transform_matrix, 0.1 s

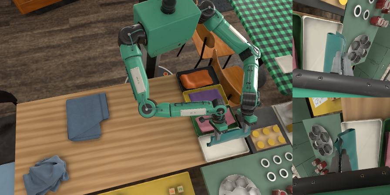R 744 1 179, 60 -11 -79, -78 14 -61, 3. L 776 170 181, 60 -11 -79, 78 -14 61, 4. Base. Camera 781 -509 1293, -36 21 -91, 44 90 3
right matrix: -0.178 -0.781 0.599 0.744 -0.984 0.139 -0.111 0.001 0.003 -0.609 -0.793 0.179; gripper: 0.003
left matrix: 0.180 0.779 0.601 0.776 0.984 -0.138 -0.115 0.170 -0.006 0.611 -0.791 0.181; gripper: 0.004
base: 0.000 0.000 0.000

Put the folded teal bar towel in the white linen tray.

right matrix: -0.195 -0.772 0.604 0.772 -0.981 0.156 -0.118 0.003 -0.003 -0.616 -0.788 0.172; gripper: 0.004
left matrix: 0.195 0.775 0.601 0.808 0.981 -0.150 -0.124 0.171 -0.006 0.614 -0.790 0.176
